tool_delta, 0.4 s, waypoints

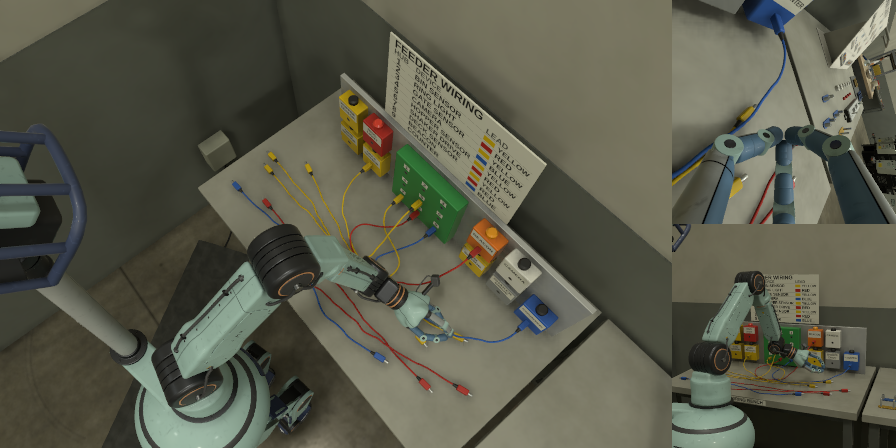R 207 1254 247, 75 50 -43, -22 -43 -88, 4, tips 0 -10 146, 8 5 146, -9 5 147. Base. Camera 1343, -5 92 40, 100 5 0

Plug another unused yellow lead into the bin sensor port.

R503495505500500500499t500500501i500500500m500500500 B500500500
